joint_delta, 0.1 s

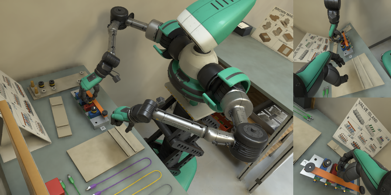R joints 100 58 -100 122 53 -69 72, 493 -159 953, 0 0 -100, 100 2 0, 18, tips 15 29 124, 24 61 126, 6 63 125, -10 43 56, -22 42 51. L joints 116 57 -109 114 114 -49 -25, 446 92 1012, 1 -1 -100, -28 96 -1, 34, tips 15 -23 124, 23 -71 125, 6 -71 125, -10 -40 66, -21 -39 60. Torso joints 260. Base. Camera 800 638 1801, -46 -57 -68, -85 50 16

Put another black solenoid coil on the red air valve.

R484498493497478511510485t502511497i499493498m500495498r500499500l501500500 Lt500500500i500500500r500500500l499500499
